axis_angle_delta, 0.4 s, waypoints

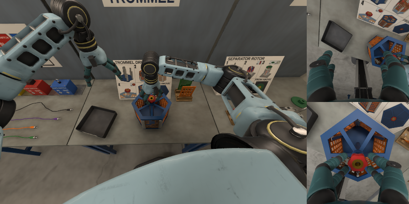R 438 -124 236, 0 0 -100, 21 -98 0, 45, tips 19 -31 131, 19 30 131, -19 31 132, -19 -30 131. L 515 68 377, 0 0 -100, 0 -100 0, 112, tips 19 66 131, 19 -66 131, -19 -66 131, -19 66 131. Base. Camera 122 -24 694, 52 -18 -83, -33 -94 0

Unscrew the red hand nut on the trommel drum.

right position: 0.0 0.0 0.1; rotation: -0.27 -0.18 -0.95 0.2; gripper: 2.3; thumb: 0.0 1.2 0.0; index: 0.0 -1.2 0.0; middle: 0.0 -1.3 0.0; ring: 0.0 1.2 0.0
left position: 0.0 -0.1 0.0; rotation: -0.54 -0.81 -0.24 0.1
base: 0.0 0.0 0.0
